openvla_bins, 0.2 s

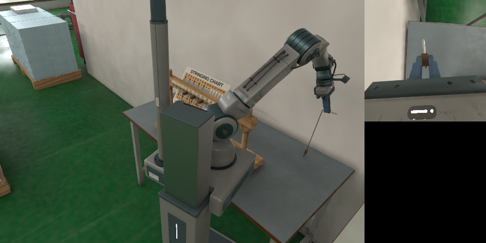R 685 -59 1252, 27 90 33, -65 42 -63, 13. Base. Camera 977, 0 -83 -55

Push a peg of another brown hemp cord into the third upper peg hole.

114 131 119 128 122 126 0 128 128 128
